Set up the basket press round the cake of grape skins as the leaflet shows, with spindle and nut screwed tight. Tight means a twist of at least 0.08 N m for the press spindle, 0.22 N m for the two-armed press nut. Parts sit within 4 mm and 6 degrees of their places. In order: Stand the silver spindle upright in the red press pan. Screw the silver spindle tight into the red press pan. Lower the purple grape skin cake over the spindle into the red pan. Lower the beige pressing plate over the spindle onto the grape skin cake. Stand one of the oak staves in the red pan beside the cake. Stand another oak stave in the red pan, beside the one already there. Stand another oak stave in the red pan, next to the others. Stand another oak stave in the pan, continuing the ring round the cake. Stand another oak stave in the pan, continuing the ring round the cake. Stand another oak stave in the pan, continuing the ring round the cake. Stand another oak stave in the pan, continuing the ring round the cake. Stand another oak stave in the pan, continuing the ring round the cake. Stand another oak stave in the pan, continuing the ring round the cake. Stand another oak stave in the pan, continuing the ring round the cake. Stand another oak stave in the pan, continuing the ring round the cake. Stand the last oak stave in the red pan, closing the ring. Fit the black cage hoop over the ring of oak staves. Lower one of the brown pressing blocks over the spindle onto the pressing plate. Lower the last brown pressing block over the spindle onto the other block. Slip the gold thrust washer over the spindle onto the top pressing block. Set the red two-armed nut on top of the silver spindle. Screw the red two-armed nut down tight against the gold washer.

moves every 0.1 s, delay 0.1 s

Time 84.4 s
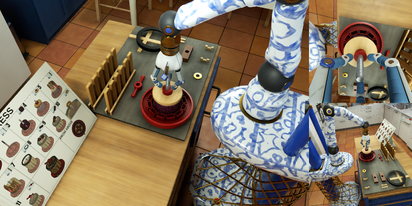C552 R514684427500600498425501567048t500467647i527516647m473516646e586586413

R496448502500499499500
R482455506500495499500
R466464511501492500500
R452482515501489500500
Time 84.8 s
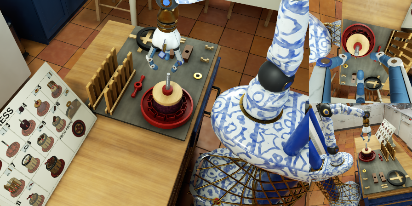C552 R507664430500600498421501562054t500465647i530517647m470517646e585586413

R444499518501487500500
R441509520501486500500
R442515520500486501500
R448525519500488501500
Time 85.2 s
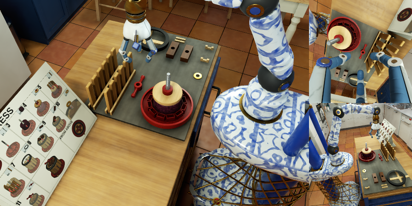C552 R482666437501600499410501545054t500465647i530517647m470517646e557597409

R456535516500491501500e455533506
R466542512500494502500
R475543509500496502500
R482535506
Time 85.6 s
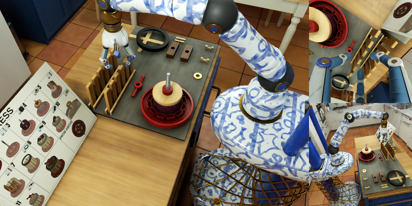C552 R467683443501600499406501535054t500465647i530517647m470517646e541610412

R488525504501498501500
R494513502
R498504501500500501500
hold
